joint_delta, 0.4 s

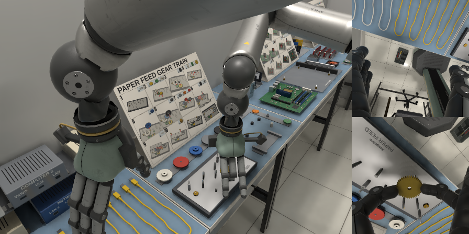R joints 104 11 -107 116 -70 7 72, 392 4 874, -1 1 -100, -54 84 1, 32, tips 0 -27 129, 23 92 138, 0 23 130, -23 83 142. L joints -18 145 19 113 -56 42 -125, 474 341 1075, 0 0 -100, 0 -100 0, 126, tips 0 76 145, 23 -74 147, 0 -74 147, -23 -74 147. Torso joints 681. Base. Camera 233 533 1426, 44 -71 -55, -87 -49 -5

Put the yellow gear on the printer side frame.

R473480484476511474493485t500504498i500500500m500495498r500500500 B500500500
